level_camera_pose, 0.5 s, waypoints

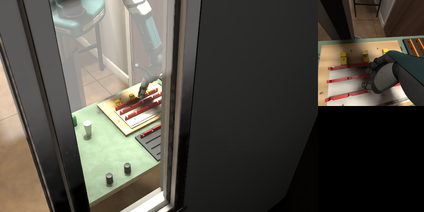R -76 1179 1423, -33 83 -45, -1 48 88, 21, tips 15 28 124, 24 65 125, 6 65 125. Base. Camera 1257, 1 66 75, 100 -1 0
R481795606467583455499548588021t500500500i500500500m500500500 B500500500

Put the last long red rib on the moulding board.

R488795596452579462557561555021t500499500i500501501
